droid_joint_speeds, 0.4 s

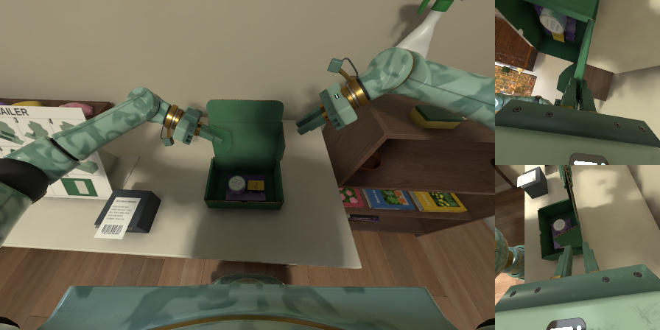R joints 96 54 -88 98 -77 70 -70, 515 -152 1002, 2 70 -72, 100 -6 -4, 20. L joints 70 42 -67 85 144 -72 -45, 527 89 945, -8 -86 -50, 100 -4 -8, 7. Torso joints 290. Base. Head 0 54. Camera 158 0 1315, 58 0 -81, 0 -100 0

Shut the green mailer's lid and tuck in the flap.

[0.54, -0.81, -0.23, -0.56, -0.45, 0.55, 0.28, 0.86, 0.00, 0.00, 0.00, 0.00, 0.00, 0.00, 0.00, 1.00, 0.000, 0.000, 0.000, 0.000, 0.00, 0.00]
